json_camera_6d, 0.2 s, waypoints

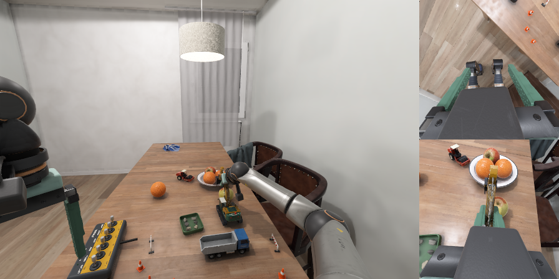R 71 211 817, -17 43 89, 98 -5 21, 13. L -239 184 242, 0 97 24, 63 -18 76, 80. Camera 1273, 0 -97 -24
{"right": {"position": [0.071, 0.211, 0.817], "rotation": [-0.134, -0.903, 0.408, 0.977, -0.051, 0.208], "gripper": 0.013}, "left": {"position": [-0.239, 0.184, 0.242], "rotation": [-0.778, -0.149, 0.611, 0.629, -0.184, 0.756], "gripper": 0.080}}

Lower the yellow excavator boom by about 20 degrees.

{"right": {"position": [0.069, 0.213, 0.820], "rotation": [-0.136, -0.891, 0.433, 0.979, -0.052, 0.199], "gripper": 0.000}, "left": {"position": [-0.239, 0.184, 0.242], "rotation": [-0.778, -0.148, 0.611, 0.629, -0.184, 0.756], "gripper": 0.080}}
